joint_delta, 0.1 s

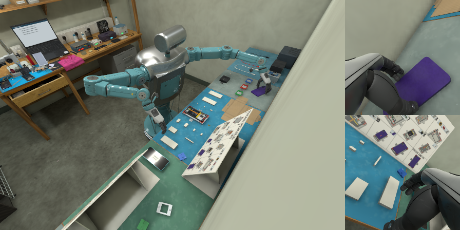R joints 9 107 12 136 73 -58 59, 473 -325 96, 0 0 -100, 100 0 0, 75, tips 15 2 124, 21 91 125, 4 92 125. L joints 102 64 -88 46 112 -54 -37, 637 582 19, 2 0 -100, -98 18 -2, 65, tips 15 -13 124, 21 -98 126, 4 -88 126. Torso joints 144. Base. Camera 999 -622 846, -54 41 -73, 63 78 -2

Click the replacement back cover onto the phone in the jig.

R500500500500500500500499t500500500i500500500m500500500 L500503500504499501502496t500497500i500500500m500503500
